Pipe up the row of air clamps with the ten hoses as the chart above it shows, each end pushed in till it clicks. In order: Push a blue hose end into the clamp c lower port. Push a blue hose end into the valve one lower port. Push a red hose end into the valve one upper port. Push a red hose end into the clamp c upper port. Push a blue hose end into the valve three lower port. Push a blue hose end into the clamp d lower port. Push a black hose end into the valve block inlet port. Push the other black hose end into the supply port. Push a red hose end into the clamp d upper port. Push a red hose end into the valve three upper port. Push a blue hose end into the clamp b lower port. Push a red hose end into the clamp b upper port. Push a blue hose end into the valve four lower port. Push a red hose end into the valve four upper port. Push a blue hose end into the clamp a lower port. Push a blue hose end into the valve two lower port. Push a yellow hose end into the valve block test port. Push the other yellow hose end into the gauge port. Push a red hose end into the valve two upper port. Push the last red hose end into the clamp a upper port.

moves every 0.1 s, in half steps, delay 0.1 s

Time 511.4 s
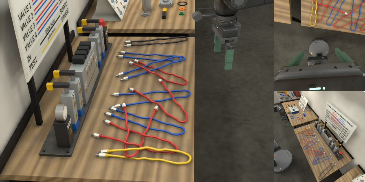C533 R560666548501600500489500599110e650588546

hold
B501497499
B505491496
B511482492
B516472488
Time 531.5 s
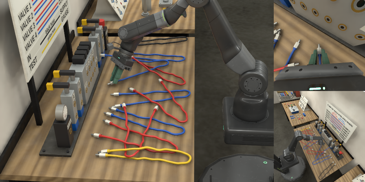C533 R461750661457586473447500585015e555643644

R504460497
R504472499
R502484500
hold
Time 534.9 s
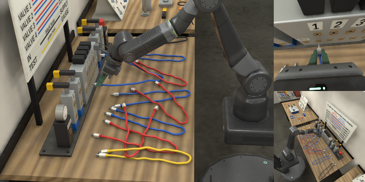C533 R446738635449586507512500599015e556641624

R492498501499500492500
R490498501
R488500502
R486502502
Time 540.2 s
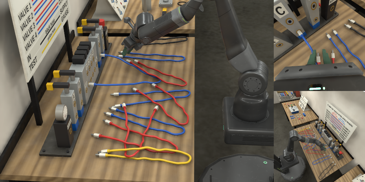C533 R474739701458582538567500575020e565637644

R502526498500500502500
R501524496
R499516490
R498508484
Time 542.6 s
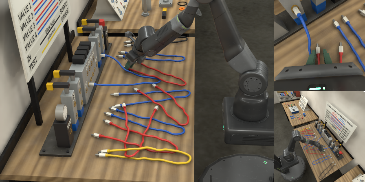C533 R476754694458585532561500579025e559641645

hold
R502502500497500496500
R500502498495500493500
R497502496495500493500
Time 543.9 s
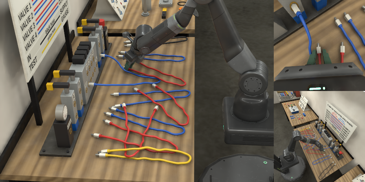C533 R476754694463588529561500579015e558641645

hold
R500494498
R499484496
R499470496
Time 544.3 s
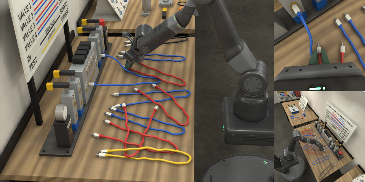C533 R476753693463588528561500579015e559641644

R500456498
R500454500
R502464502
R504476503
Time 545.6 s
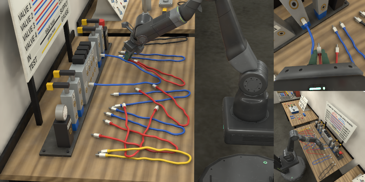C533 R476739694461588527558500581015e568636642

R499432474503472504500
R492428457503462506500
R487438433503454506500
R480456414501452504500
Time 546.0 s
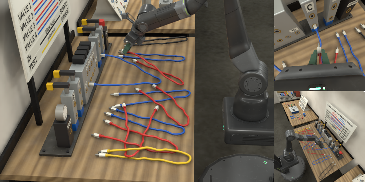C533 R475725687452586519538500593015e577632638

R475472403500454502500
R474484397500460502500
R472492395498470500500
R466494396498482498500
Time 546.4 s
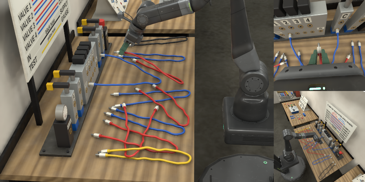C533 R470720669447585506510500599015e580631635

R458500401500496498500
R455504405499506496500
R452508412499510494500
R451508422499512496500
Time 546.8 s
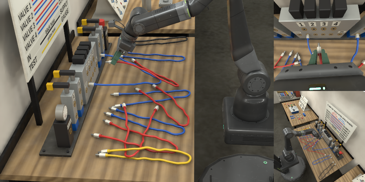C533 R461720645450586503506500600015e573633628

R452510444500510498500
R457510465498506498500
R468508486
R479506497500502500500
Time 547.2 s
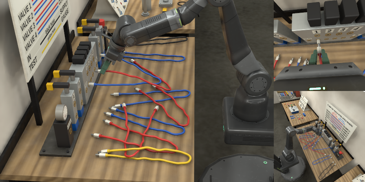C533 R450723634452588505512500599015e564637625

R488504504
hold
hold
R502498500
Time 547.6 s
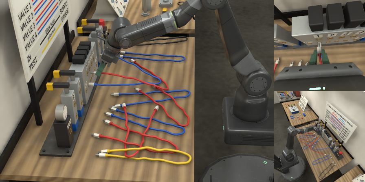C533 R448724634452587506512500599015e562638624

hold
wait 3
R496500503
R492500503500500502500
R491500505
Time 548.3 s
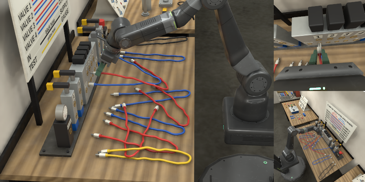C533 R447724634452587506512500599015e561639624

R493500505500500502500
R490500503
R488500502
R486500502
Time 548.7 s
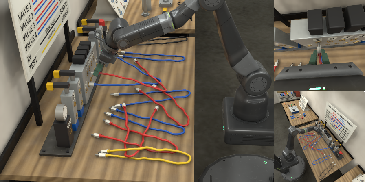C533 R444725635451587506512500599015e559640624

R484500502
R482498502
R478498505
R478498505
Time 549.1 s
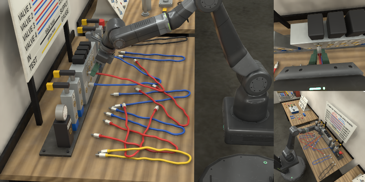C533 R442725635452587506512500599015e556641624

R478500505
R484498504
R484498504
hold
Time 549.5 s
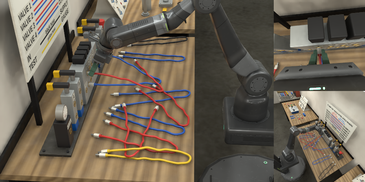C533 R440725636453588506512500599015e555642624

hold
R494498503
R502498502
R504498501
R504498501500500502515
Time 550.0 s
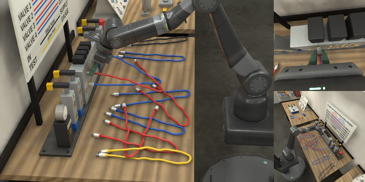C533 R440725636451587506512500599015e556642625

R502498502500500502510
hold
hold
hold
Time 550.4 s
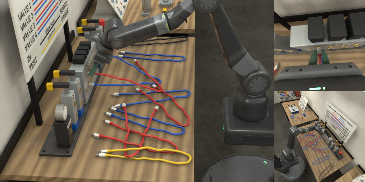C533 R440725636451587506512500599022e556641625

hold
R504496501
R508488501
R514476502
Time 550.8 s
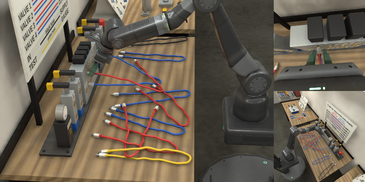C533 R441725636451587506512500599025e556641625

R525462505500502500500
R534454514500506500504
R544468541500516500500
R550490570500528500500
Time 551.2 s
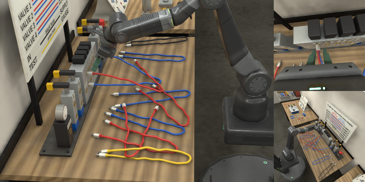C533 R446717638451587508515500599025e564637626

R550502588500536500500
R549502596500538500500
R552500598500538498497
R556498597500538498500
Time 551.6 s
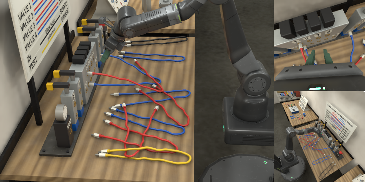C533 R456717657454587520540500592029e569635631

R556498597500540500507
R558498597500540500500
R558502599502538500500
R558504599502538500500
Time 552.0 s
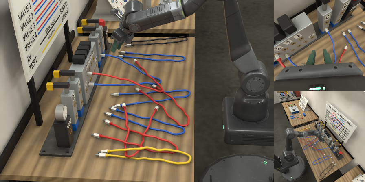C533 R468717679462587531565501576026e573633635

R555514595500538500500
R552530588500536498500
R547550576502532498500
R541562565502528500500
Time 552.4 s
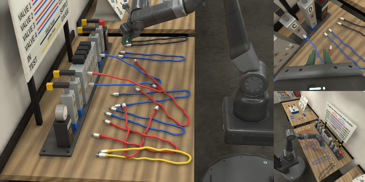C533 R479722699473587540583500556026e571634641

R533560548500520500500
R523548533500514500500
R515534518502508500500
R511520509502506500500
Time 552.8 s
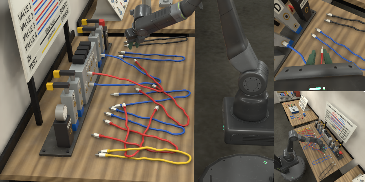C533 R485734709479587544590500544026e567637645

R506510501
R504502499
hold
hold
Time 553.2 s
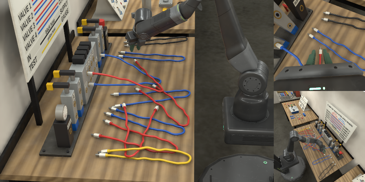C533 R486736709480587545591500542026e566637645

hold
R502512500498502500506
R504526499494506499500
R506542497489510495500
R505552495489512495500
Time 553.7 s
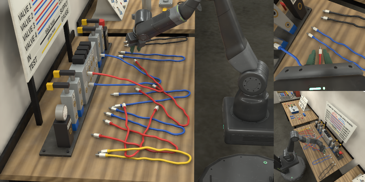C533 R486740709481589542592500540026e563639646

R505556495492512497500
R506552497494508497500
R504540497496504499500
R503526496
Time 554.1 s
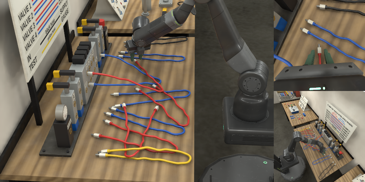C533 R487751709487591538594500533032e558642648

R501512496
hold
hold
R502500500500500500468
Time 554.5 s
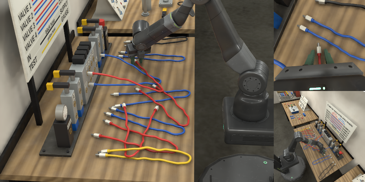C533 R487754708487592538595500533032e556643649

hold
hold
hold
hold
hold
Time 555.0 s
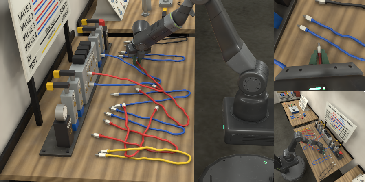C533 R487754708487592538594500533013e556643649

R500498500
R500488500
R500474500
R500460498
R500454498
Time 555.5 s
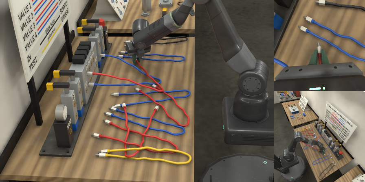C533 R487751708487592538595500533013e558642648

R500460500
R502472500
R502482502
hold
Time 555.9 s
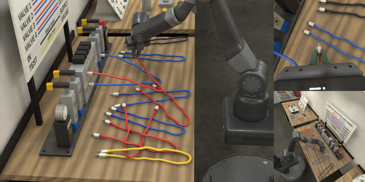C533 R486744708487592538595500533013e560640647

R502496500
hold
hold
R497488496500494500500
R491476495500486502500
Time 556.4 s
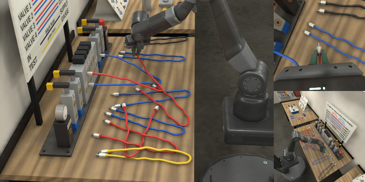C533 R486743709487592538594500533013e561640647

R483466494502476502500
R475458493502466502500
R468450490502458502500
R464448487504452503500
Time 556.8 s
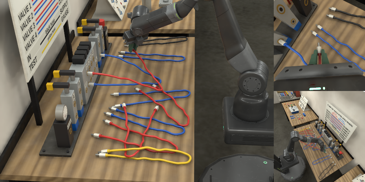C533 R481734707477591535583500555013e565638646

R460460485504446503500
R460470485503444504500
R459480483503444506500
R461482481503446506500
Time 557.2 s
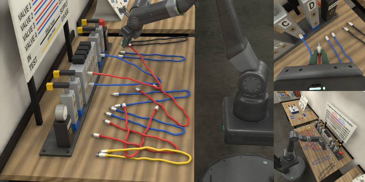C533 R472727704462589525555500584013e567637646

R463482481503446504500
R463480483503448504500
R458486488501456504500
R453494494501466504500
